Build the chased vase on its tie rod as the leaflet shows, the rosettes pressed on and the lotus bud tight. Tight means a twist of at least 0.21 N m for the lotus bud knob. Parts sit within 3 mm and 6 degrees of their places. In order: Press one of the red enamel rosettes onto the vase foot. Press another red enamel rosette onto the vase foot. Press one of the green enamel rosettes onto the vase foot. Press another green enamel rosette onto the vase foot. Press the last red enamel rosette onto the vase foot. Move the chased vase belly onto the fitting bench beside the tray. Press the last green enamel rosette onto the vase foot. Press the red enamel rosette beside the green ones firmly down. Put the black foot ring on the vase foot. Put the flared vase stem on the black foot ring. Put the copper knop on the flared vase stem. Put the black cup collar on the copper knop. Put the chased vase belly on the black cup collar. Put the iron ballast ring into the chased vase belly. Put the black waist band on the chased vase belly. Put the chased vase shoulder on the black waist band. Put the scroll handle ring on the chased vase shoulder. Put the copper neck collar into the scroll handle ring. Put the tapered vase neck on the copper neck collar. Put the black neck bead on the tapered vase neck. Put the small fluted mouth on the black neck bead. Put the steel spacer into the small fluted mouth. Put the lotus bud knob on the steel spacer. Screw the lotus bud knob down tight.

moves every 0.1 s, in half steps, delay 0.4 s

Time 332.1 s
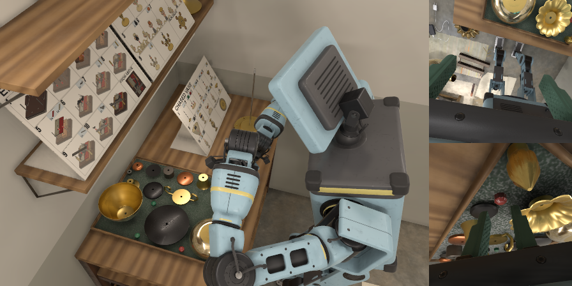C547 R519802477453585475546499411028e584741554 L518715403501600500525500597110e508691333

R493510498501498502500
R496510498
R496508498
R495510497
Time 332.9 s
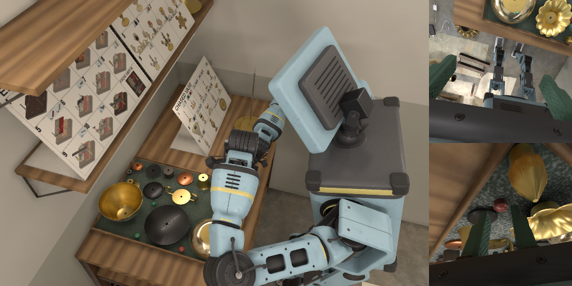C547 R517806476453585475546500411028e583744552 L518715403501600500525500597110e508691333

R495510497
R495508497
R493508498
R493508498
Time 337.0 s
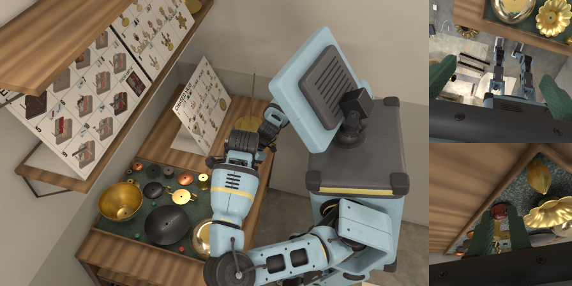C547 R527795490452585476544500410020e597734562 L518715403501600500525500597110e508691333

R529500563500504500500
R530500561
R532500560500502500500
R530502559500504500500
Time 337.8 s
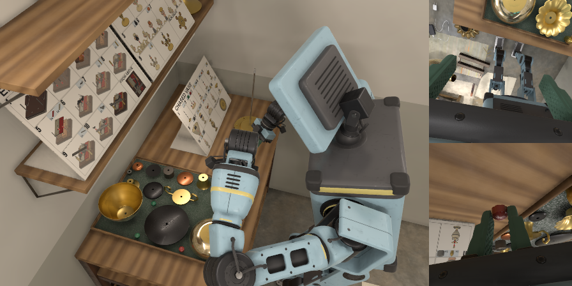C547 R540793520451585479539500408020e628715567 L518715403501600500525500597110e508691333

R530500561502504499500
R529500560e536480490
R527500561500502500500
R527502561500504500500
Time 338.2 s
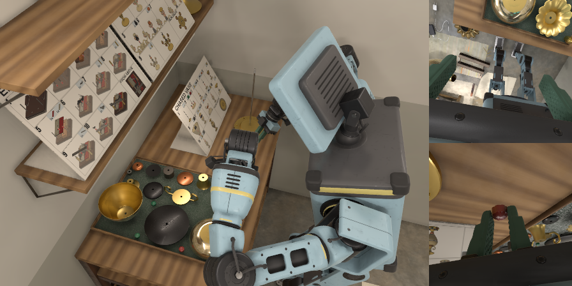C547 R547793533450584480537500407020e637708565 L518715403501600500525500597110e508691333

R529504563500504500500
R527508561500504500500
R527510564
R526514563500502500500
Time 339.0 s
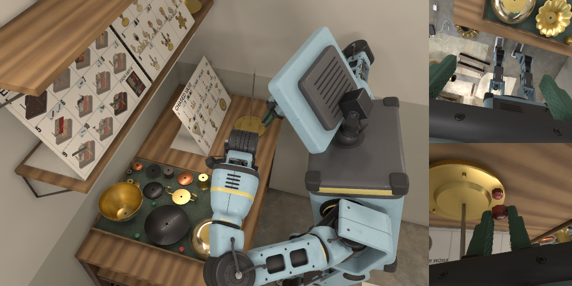C547 R558795558450585483532500405020e647702562 L518715403501600500525500597110e508691333

R492524558502506499500
R484524551500506500500
R482522543
R485516532501504502500
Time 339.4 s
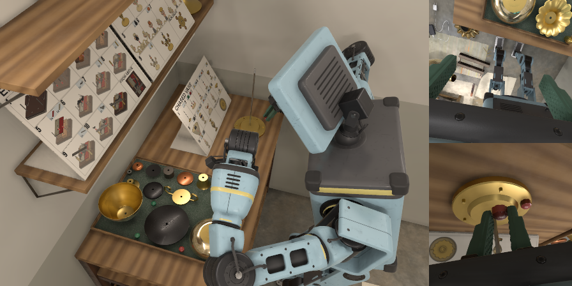C547 R562799573449585485528499404020e646704562 L518715403501600500525500597110e508691333

R489510521
R494504511
hold
hold
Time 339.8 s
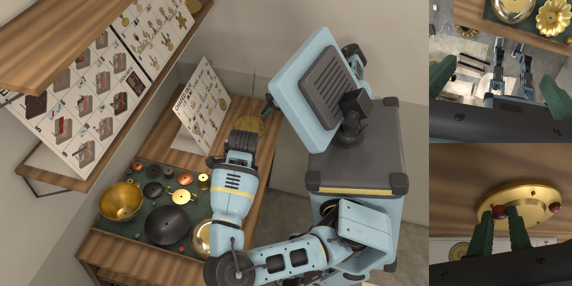C547 R558804582449585486525499403020e640709564 L518716403501600500525500597110e508691333

hold
R496500498
R490502498
R483502496
R479504497
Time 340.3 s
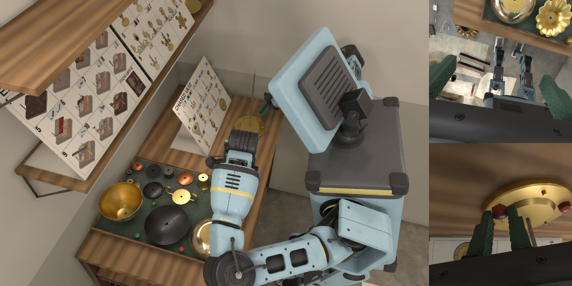C547 R557805584448584487525500403020e639709565 L518715403501600500525500597110e508691333

R480506496
R485508498
R492510499
R497510500
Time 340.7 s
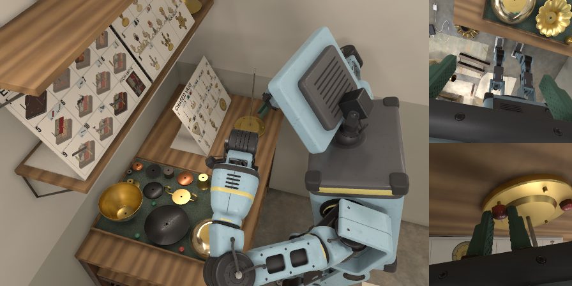C547 R554805583448584487525500403020e637710565 L518715403501600500525500597110e508691333

R500510500
R500508500
hold
R502502499
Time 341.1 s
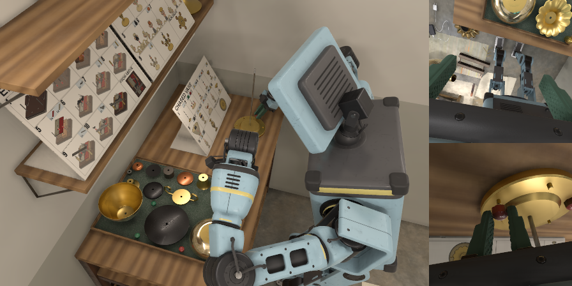C547 R552807583448584487525500403020e635712566 L518715403501600500525500597110e508691333

hold
R500500500
hold
hold
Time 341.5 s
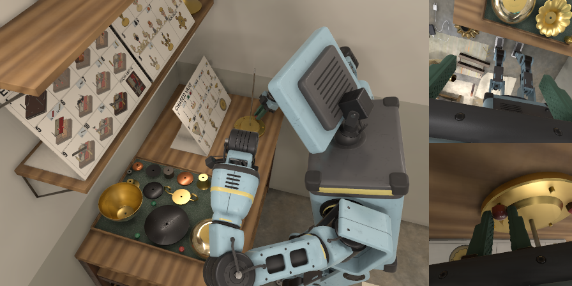C547 R552808583448585487525500403020e634712566 L518715403501600500525500597110e508691333

R499502498
R499504498
R500504500
R500504500
R500504500
R500504500
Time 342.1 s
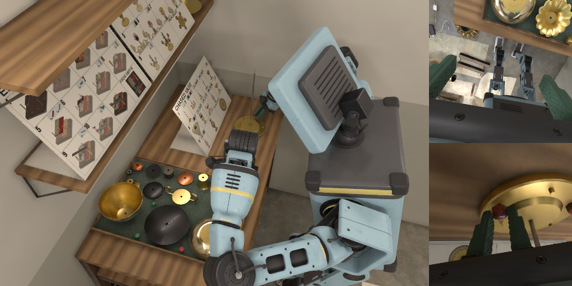C547 R552809583448585487525500403020e634712566 L518715403501600500525500597110e508691333

hold
R500502500
R500504500
R500504500
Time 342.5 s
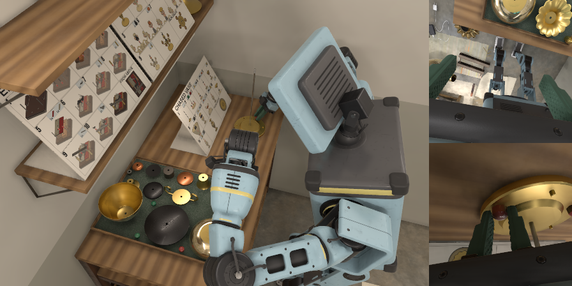C547 R552810583448585487525500403020e634713566 L518715403501600500525500597110e508691333

R500504500
R500506500
R500500500
hold
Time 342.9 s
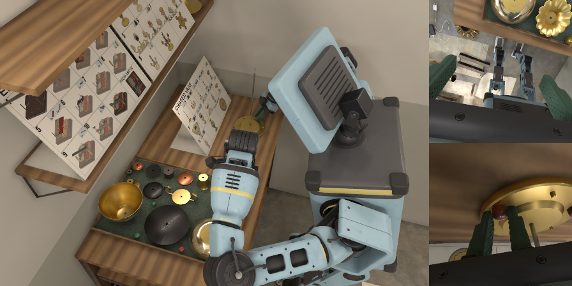C547 R552810583448584487525500403020e633713566 L518715403501600500525500597110e508691333

hold
hold
hold
hold
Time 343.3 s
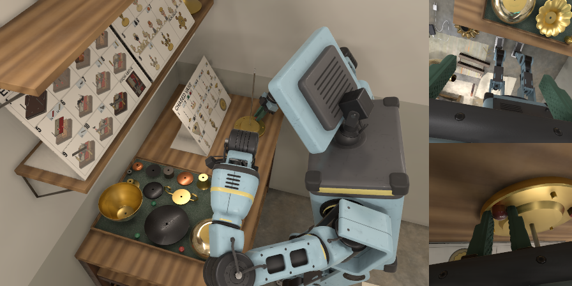C547 R552810583448584487525500403020e633713566 L518715403501600500525500597110e508691333

R500502500
R500504500
R500506500
R501508502
R501510502
hold
R500510500500500497500
hold
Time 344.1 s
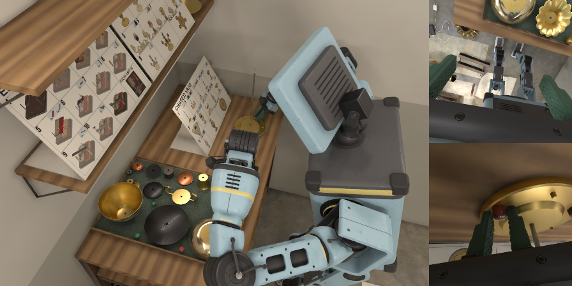C547 R552810583448584487525500403020e633713566 L519715403501600500525500597110e508691333

hold
R500506500
R501502502
R500500500
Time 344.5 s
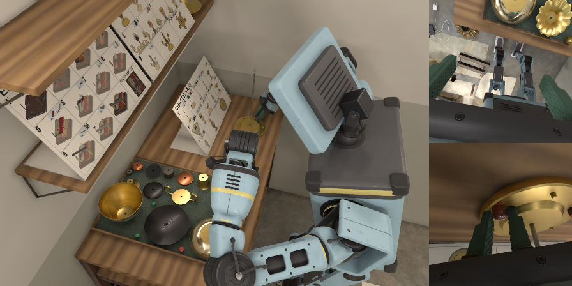C547 R552810583448584487525500403020e633713566 L519716402501600500525500597110e508691333

R500498500
hold
hold
hold
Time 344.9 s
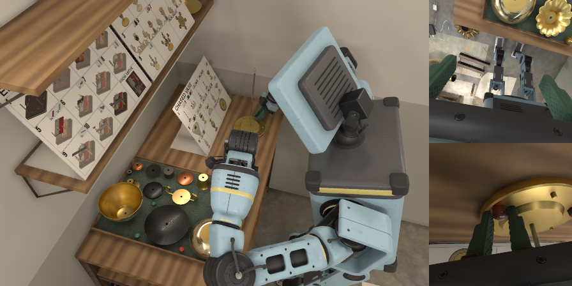C547 R552810583448585487525500403020e633713566 L518716403501600500525500597110e508691333

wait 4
R500498500500500500515
R500498500500500500509
hold
hold
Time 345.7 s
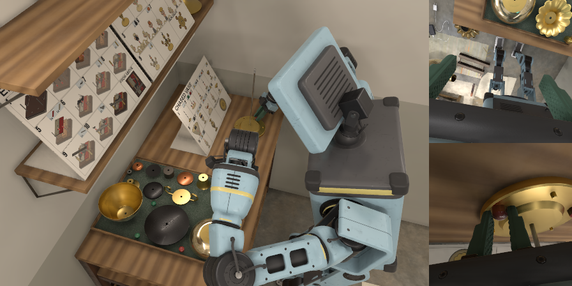C547 R552810583449585487525500403020e633713566 L518715403501600500525500597110e508691333

R500502500
hold
R504496502
R508484506
R514470507
R521460503
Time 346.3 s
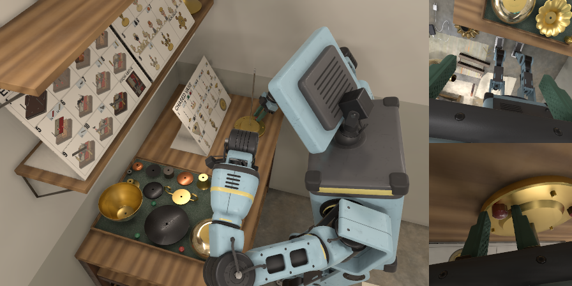C547 R552810583449585487525500403029e633713566 L518715403501600500525500597110e508691333

R527452497
R531452484
R532454467
R532458448
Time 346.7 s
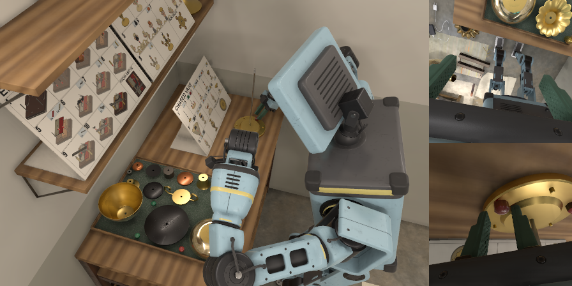C547 R553807584449585487525500403029e636711566 L518715403501600500525500597110e508691333

R527460437
R519466430
R506470431
R497474433e513478491
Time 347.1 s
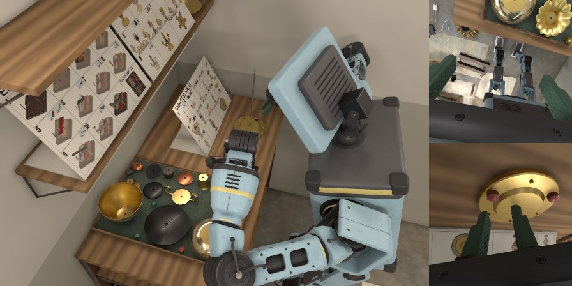C547 R561795579449585487525500403029e648702561 L518715403501600500525500597110e508691333

R490478437
R486478435
R482480434
R475480432
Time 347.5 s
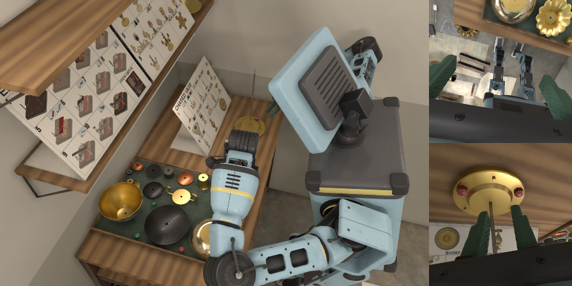C547 R564788566449585487525500403029e652696559 L518715403501600500525500597110e508691333

R472486434
R471490443
R474494456
R481496469
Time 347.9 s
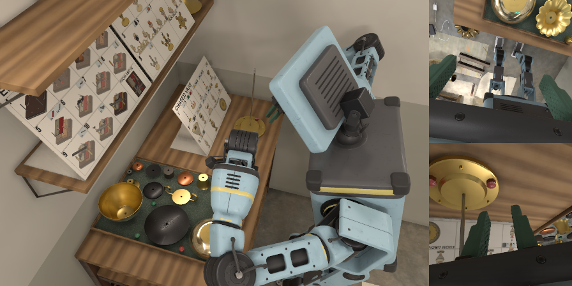C547 R561783550449585487525500403029e652693558 L518716403501600500525500597110e508690333

R487496482
hold
hold
hold
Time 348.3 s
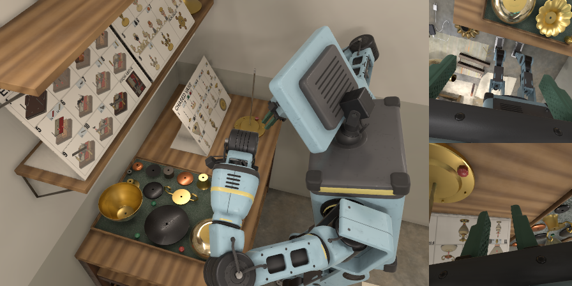C547 R555781539449585487525500403029e648696561 L518716403501600500525500597110e508690333

hold
R502502499
hold
R502502499
hold
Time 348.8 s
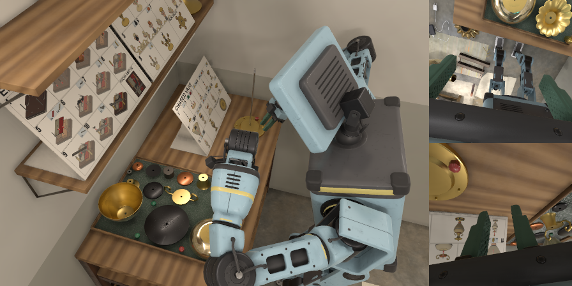C547 R554781537449585487525500403029e647697561 L518715403501600500525500597110e508690333

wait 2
R499500498498500501500
R493498492497500503500
R487496482493500504500
R477492467484498506500
R466488452478498509500
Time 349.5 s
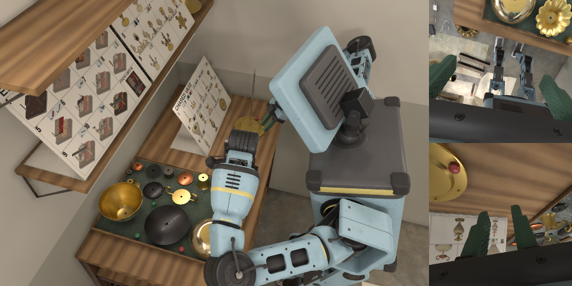C547 R554781537449585487525500403029e647697561 L518715403501600500525500597110e508690333

R457482442472498511500
R451474432467498513500
R444466424461500516500
R439456415456500517500
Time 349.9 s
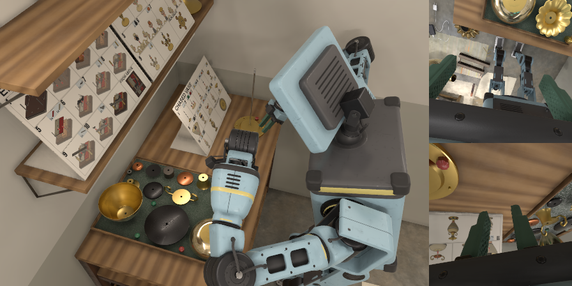C547 R550780532446581479526492404029e645700562 L518715403501600500525500597110e508690333

R436446412454500517500
R433436412451500517500
R433428415449502515500
R434424419447506512500e436540506
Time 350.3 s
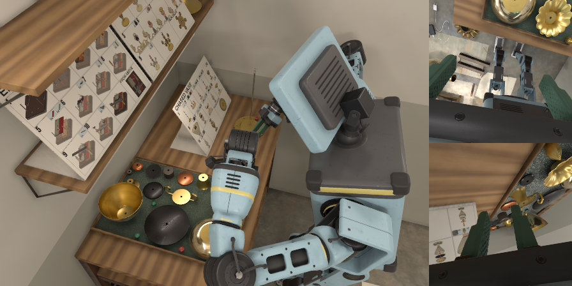C547 R539774516438567459528470409029e637707565 L518715403501600500525500597110e508690333

R434420422445506511500
R435418429448506508500
R440424435449508502500
R442426440452510500500e420524493
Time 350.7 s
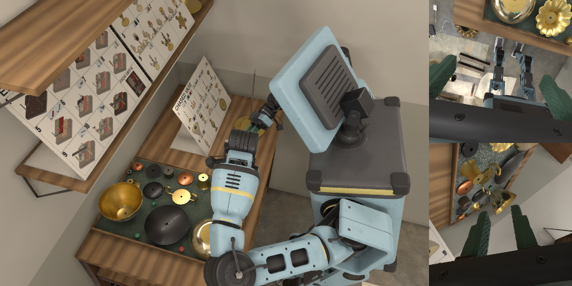C547 R525759497432540439532442425029e625716567 L518715403501600500525500597110e508690333

R445434444454510496500
R445440447455510491500
R451448450461510489500
R459464453467508484500e431512479
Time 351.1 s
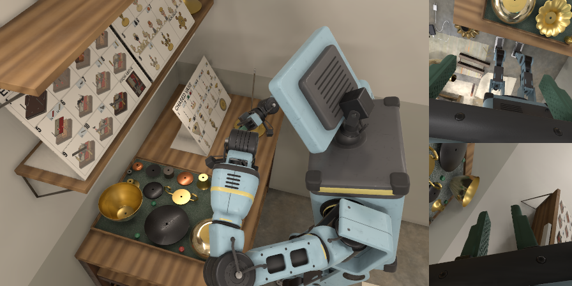C547 R511742482427512433531418451029e609723566 L518715403501600500525500597110e508691333

R465474454471506483500
R470482457477506483500
R474490459481506482500e448504477
R480492462485504483500
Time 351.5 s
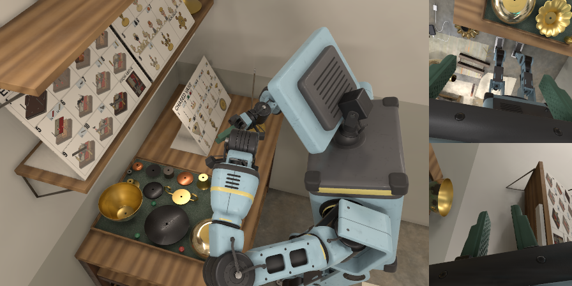C547 R500731471423498437522405477029e592727563 L518715403501600500525500597110e507691333

R485496465488502484500e462502481
R491500471492502485500
R493500477495502488500
R497500484496500493500
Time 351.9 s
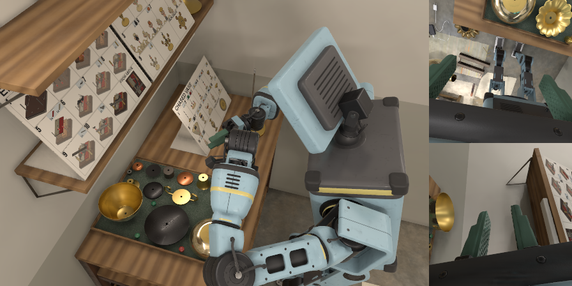C547 R494727461420498440508401492029e580727557 L518715403501600500525500597110e508690333

R498502491
hold
R500500500
hold
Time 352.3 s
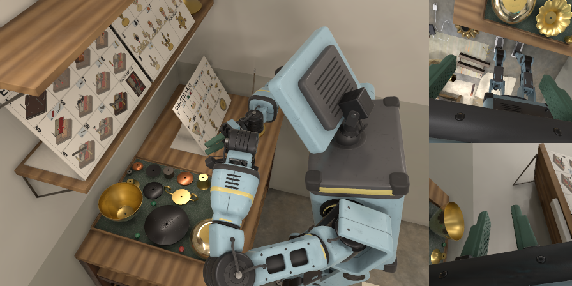C547 R492727455419503441498400498029e574727555 L518715403501600500525500597110e508691333

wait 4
R498498501
hold
hold
hold
Re503518497
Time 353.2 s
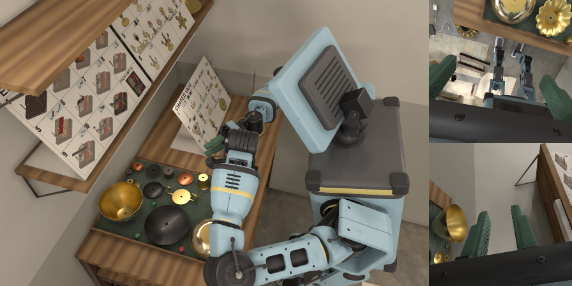C547 R491727455419503441497400498029e574727554 L518715403501600500525500597110e508691333

Re506542492
Re508554488
Re510556484
Re510558481
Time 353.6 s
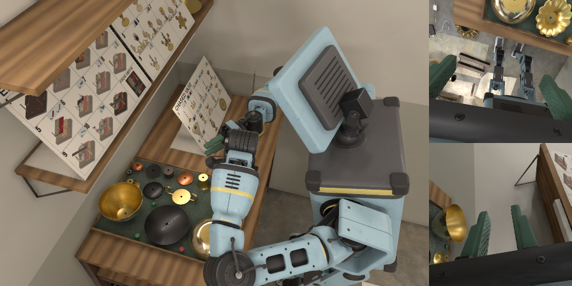C547 R491727455419503441498400498029e574728554 L518716403501600500525500597110e508691333

Re510558478
Re510560475
Re510560469
Re509560465
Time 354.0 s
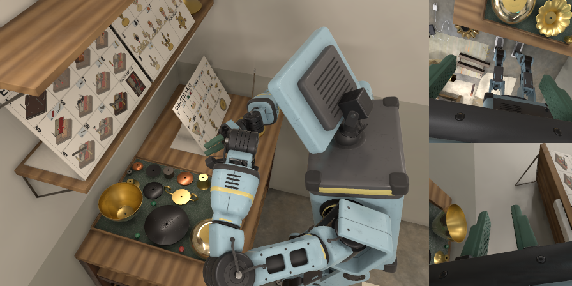C547 R491726455419503441497400498029e576737552 L518715403501600500525500597110e508691333

Re510562460
Re510564454
Re509564447
Re508562440
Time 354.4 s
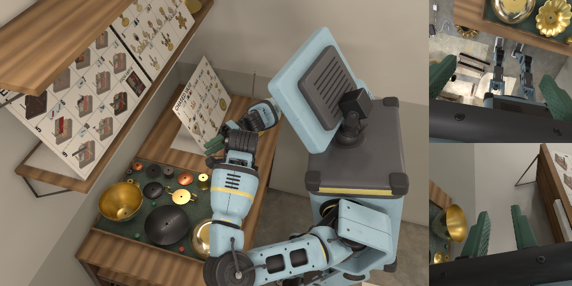C547 R491726455419503441497400498029e579753545 L518715403501600500525500597110e508691333

Re509562431
Re509560423
Re507558414
Re504552408
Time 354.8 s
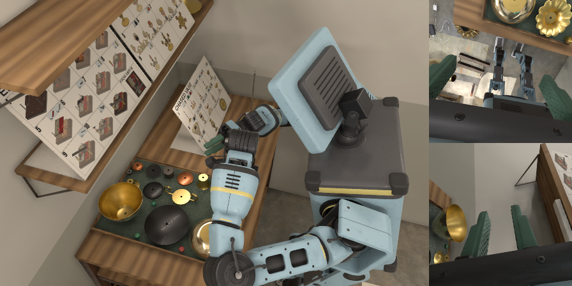C547 R491727455419503441497400498029e581766534 L518716403501600500525500597110e508691333

Re503532434
hold
R500500500
hold
